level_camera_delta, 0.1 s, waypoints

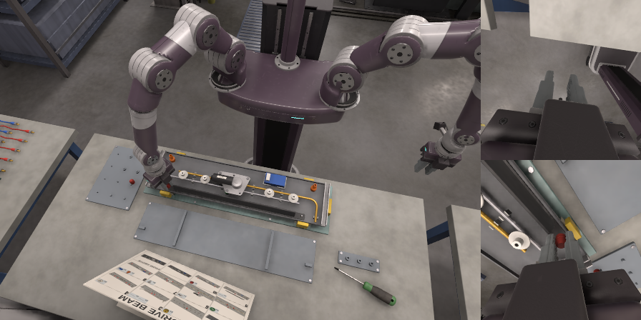R -301 940 440, 3 100 -1, -64 1 -77, 17. L 614 854 451, 0 100 1, -96 0 28, 24. Base. Camera 1015, -2 87 50, 100 2 0

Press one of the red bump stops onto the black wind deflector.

R499500505502500502483 L499500500500501500500 B500501500
